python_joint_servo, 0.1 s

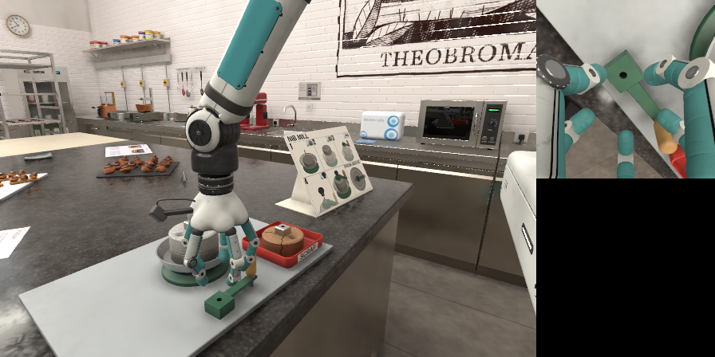R joints -9 41 106 0 32 104, 571 78 101, 1 0 -100, -9 -100 0, 66, tips 0 -41 147, 38 -13 147, 24 33 147, -24 33 147, -38 -13 147. Torso joints 867. Camera 229 457 411, 51 -82 -27, -85 -53 -1
arm.servo_j([-0.150, 0.722, 1.852, 0.000, 0.561, 1.806])
arm.gripper.move(0.066)
arm.move_thumb(0.000, -0.041, 0.147)
arm.move_index(0.038, -0.013, 0.147)
arm.move_middle(0.024, 0.033, 0.147)
arm.move_ring(-0.024, 0.033, 0.147)
arm.move_little(-0.038, -0.013, 0.147)
torso.move(0.867)

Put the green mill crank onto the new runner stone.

arm.servo_j([-0.150, 0.726, 1.852, 0.000, 0.556, 1.807])
arm.move_index(0.039, -0.013, 0.147)
arm.move_little(-0.039, -0.013, 0.147)
